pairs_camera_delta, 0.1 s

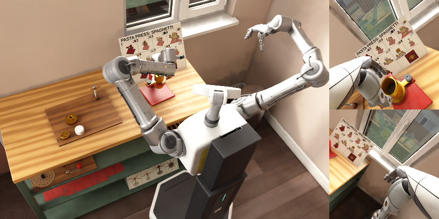R 510 -379 1884, -6 62 78, -51 -69 51, 104, tips 9 -10 133, 25 112 135, 7 113 135, -11 113 131. L -28 -226 1887, -6 62 78, 46 71 -53, 63, tips 12 -12 134, 26 -91 136, 7 -91 136, -11 -43 71. Base. Camera 1554, 6 -62 -78

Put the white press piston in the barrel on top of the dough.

R: position x=+0 y=+0 z=+0 | L: position x=-9 y=-1 z=-13 grip=+6 thumb thumb_x=-1 thumb_y=+3 thumb_z=+0 index index_x=+0 index_y=-3 index_z=+0 middle middle_x=+0 middle_y=-3 middle_z=+0 ring ring_x=+0 ring_y=+0 ring_z=+0 | base forward=+0 left=+0 turn_left=+0.0
